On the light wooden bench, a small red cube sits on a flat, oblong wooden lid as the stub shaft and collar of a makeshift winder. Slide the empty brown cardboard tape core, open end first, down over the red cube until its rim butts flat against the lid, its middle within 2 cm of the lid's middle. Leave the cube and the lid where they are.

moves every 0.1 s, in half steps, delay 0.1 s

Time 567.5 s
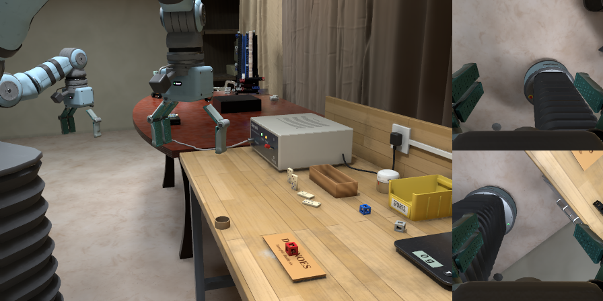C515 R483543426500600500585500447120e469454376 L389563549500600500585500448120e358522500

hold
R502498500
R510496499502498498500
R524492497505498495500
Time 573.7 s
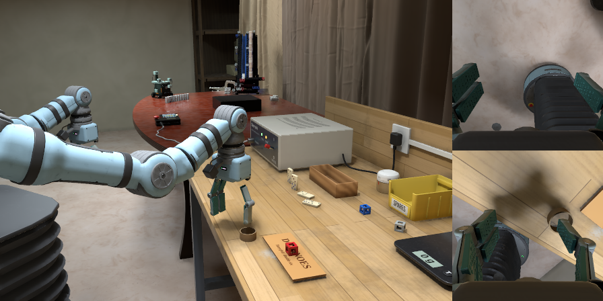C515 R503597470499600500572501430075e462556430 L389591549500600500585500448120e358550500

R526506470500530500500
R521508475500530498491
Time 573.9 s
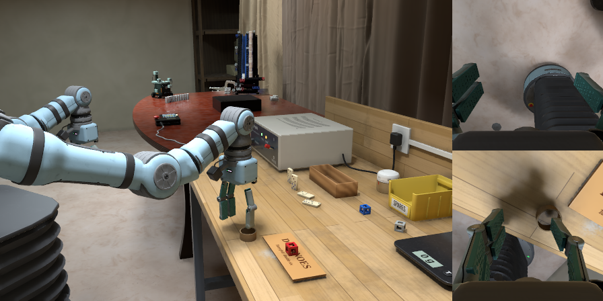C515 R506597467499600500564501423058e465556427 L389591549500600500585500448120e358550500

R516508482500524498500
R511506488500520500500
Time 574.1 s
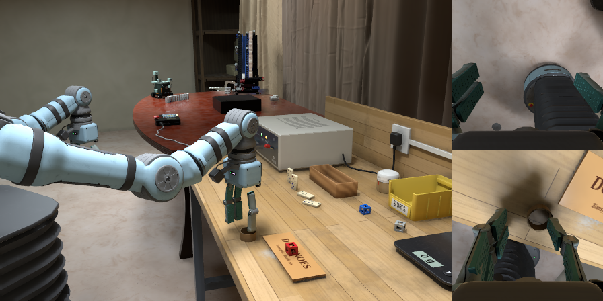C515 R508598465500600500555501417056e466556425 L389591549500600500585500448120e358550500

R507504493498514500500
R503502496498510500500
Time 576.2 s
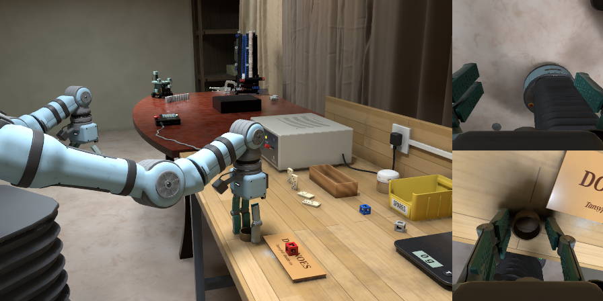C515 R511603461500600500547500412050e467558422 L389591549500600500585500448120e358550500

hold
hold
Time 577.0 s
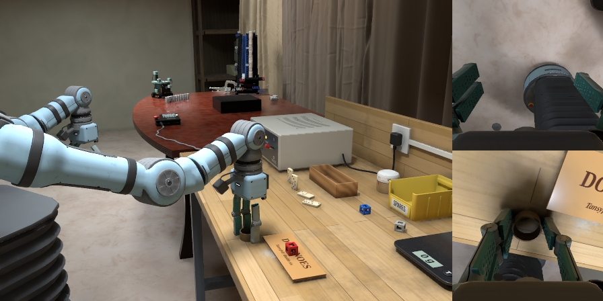C515 R511604462499600500547500412041e467557423 L389591549500600500585500448120e358550500

hold
hold
R498498500500500500496
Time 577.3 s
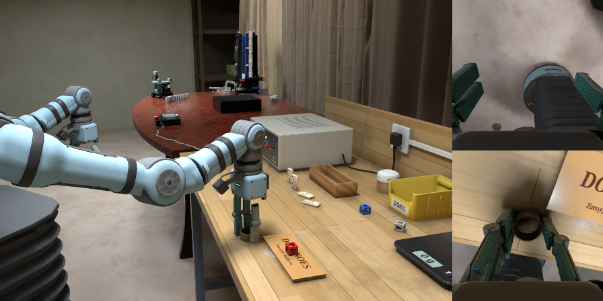C515 R511604462499600500547500412039e467557423 L389591549500600500585500448120e358550500

hold
hold
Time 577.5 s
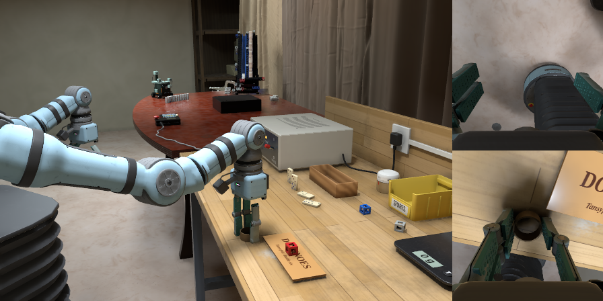C515 R511604462499600500547500412039e467557423 L389591549500600500585500448120e358550500

R500500500
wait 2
R500496500
R500492498
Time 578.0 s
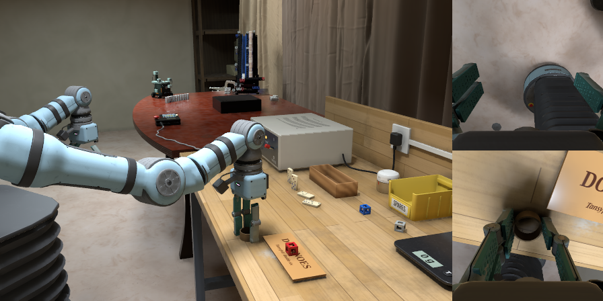C515 R511603462499600500547500412038e467557423 L389591549500600500585500448120e358550500

R500484498
R501478496
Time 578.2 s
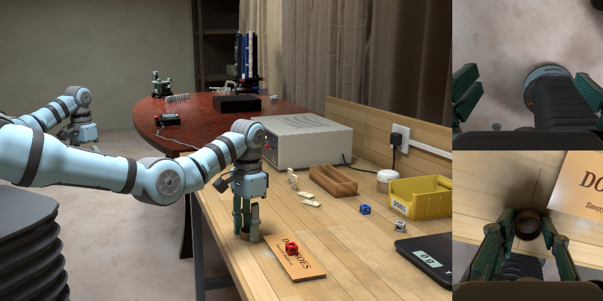C515 R511603462499600500547500412038e467557423 L389591549500600500585500448120e358550500

R505472493
R509470489500500500500
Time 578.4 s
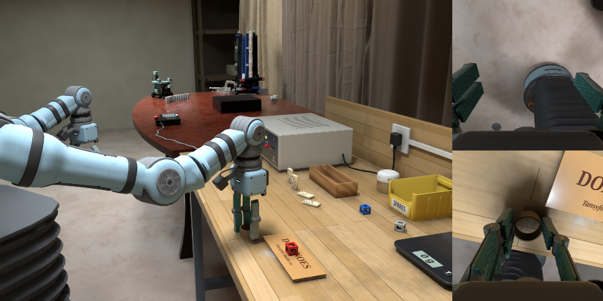C515 R511601461500600500547500412038e467557423 L389591549500600500585500448120e358550500

R516470484
R521470479
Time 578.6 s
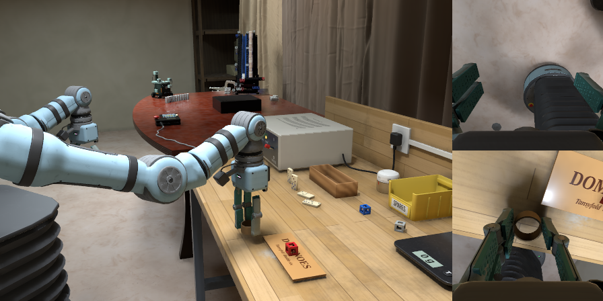C515 R512598460500600500547500412038e468556422 L389591549500600500585500448120e358550500

R528474470
R533478463500500498500
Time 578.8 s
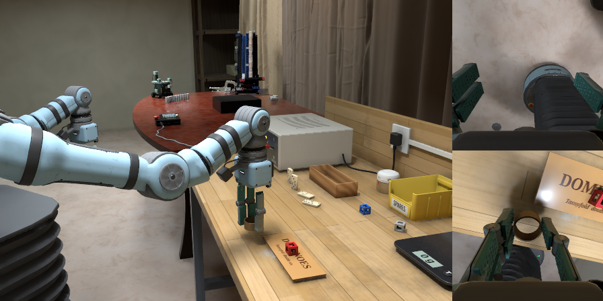C515 R514595458499600500547500412038e470553421 L389591549500600500585500448120e358550500

R537484459
R541488458
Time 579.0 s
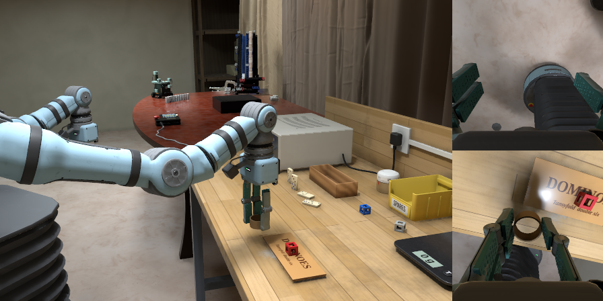C515 R517592455500600500547501412038e472552419 L389591549500600500585500448120e358550500

R542492456
R541496458
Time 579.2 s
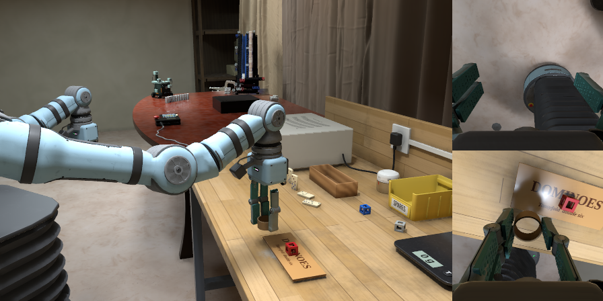C515 R521591450500600500547501412038e474549417 L389591549500600500585500448120e358550500

R538498465501500496500
R532500469
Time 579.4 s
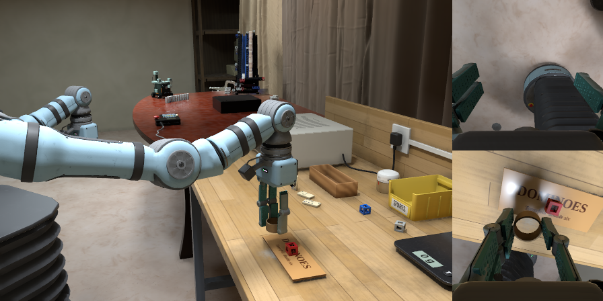C515 R526591446499600500547501412038e476546415 L389591549500600500585500448120e358550500

R527502474
R521502477
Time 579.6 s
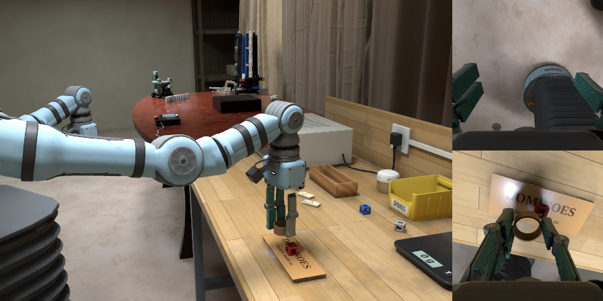C515 R529591443500600501547501412038e477544414 L389591549500600500585500448120e358550500

R514500484
R509500491
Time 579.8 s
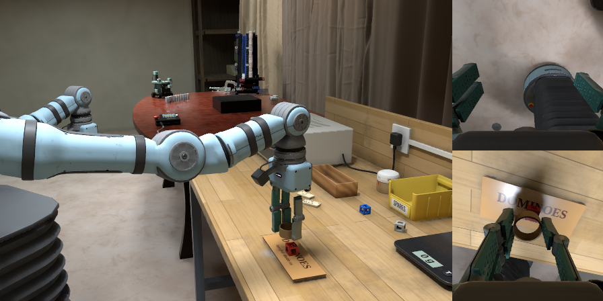C515 R531591440501600501547501412038e478542413 L389591549500600500585500448120e358550500

hold
hold
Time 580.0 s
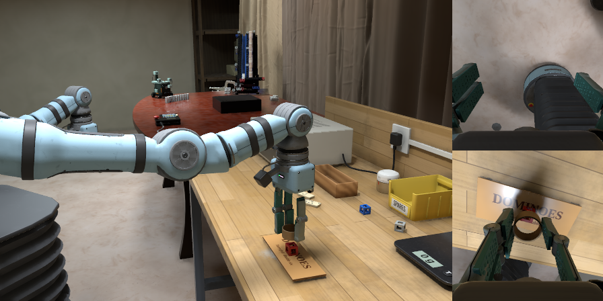C515 R532591439501600501547500412038e478541413 L389591549500600500585500448120e358550500

hold
R500502500
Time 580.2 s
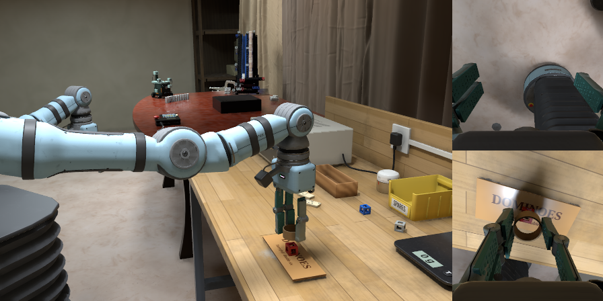C515 R533591439501600501547500412038e478541413 L389591549500600500585500448120e358550500

R500504500
R500508500
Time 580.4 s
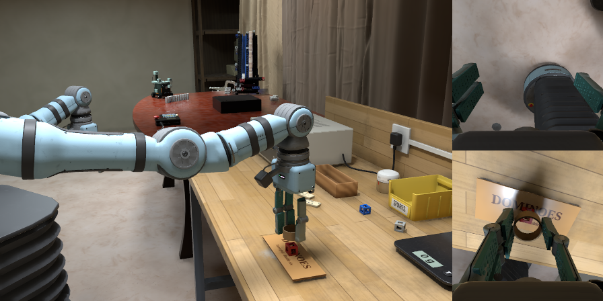C515 R533592439501600501547500412038e478541413 L389591549500600500585500448120e358550500

R500512502
R500516502
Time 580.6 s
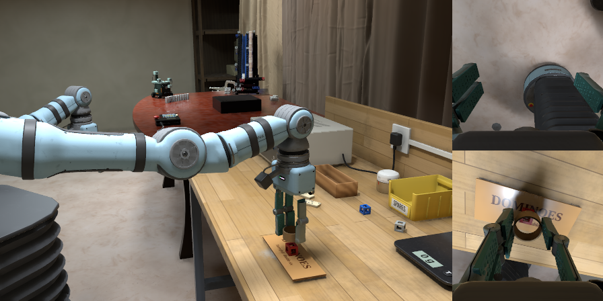C515 R533593439501600501547500412038e478541413 L389591549500600500585500448120e358550500

R500514502
R500510500
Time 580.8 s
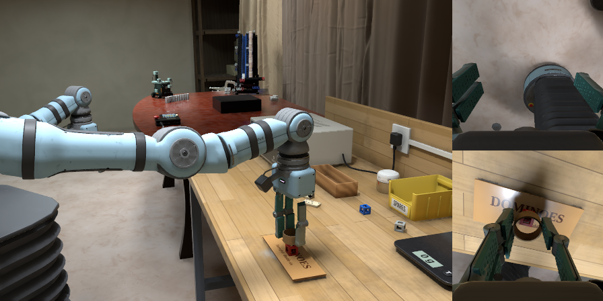C515 R533594439501600501547500412038e478541413 L389591549500600500585500448120e358550500

R500506500
R500504500
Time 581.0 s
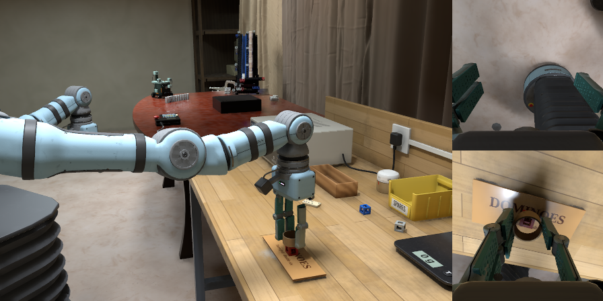C515 R533595440501600501547500412038e478541413 L389591549500600500585500448120e358550500

hold
hold
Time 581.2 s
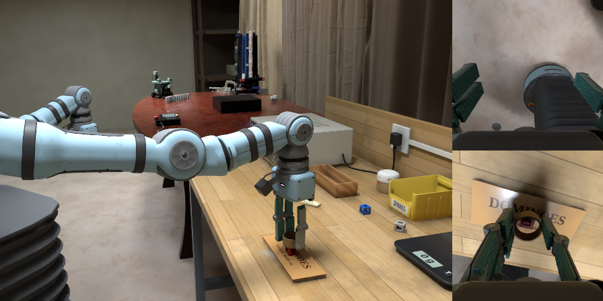C515 R533596440501600501547500412038e478542413 L389591549500600500585500448120e358550500

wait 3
R500502500 L500502500
R500504500 L500504500
R500506500e500506500 L500506500e500508500
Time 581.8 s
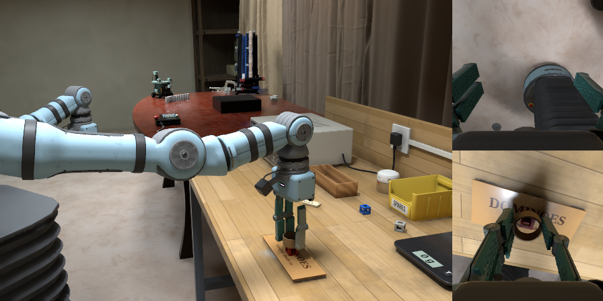C515 R533596440501600501547500412038e478542413 L389591549500600500585500448120e358550500

R500506500 L500506500
R500508500 L500508500
